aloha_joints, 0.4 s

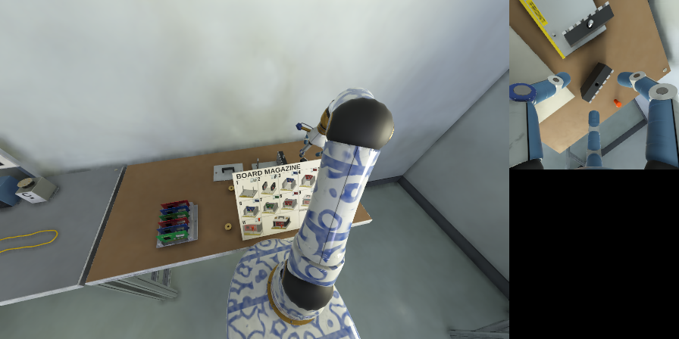R joints 31 26 -4 94 18 49 22, 533 -251 1054, 29 5 -96, 40 -91 8, 72, tips 0 -44 147, 38 22 147, -38 22 146. Torso joints 573. Base. Camera 16 132 1595, 64 -16 -75, -24 -97 0
[0.536, 0.447, -0.062, 1.637, 0.306, 0.857, 0.382, 0.51, 0.000, -0.044, 0.147, 0.038, 0.022, 0.147, -0.038, 0.022, 0.146, 0.573, 0.000, 0.000, 0.000]

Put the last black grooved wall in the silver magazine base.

[0.587, 0.610, -0.116, 1.482, 0.304, 0.945, 0.431, 0.51, 0.000, -0.044, 0.147, 0.038, 0.022, 0.147, -0.038, 0.022, 0.146, 0.573, 0.000, 0.000, 0.000]
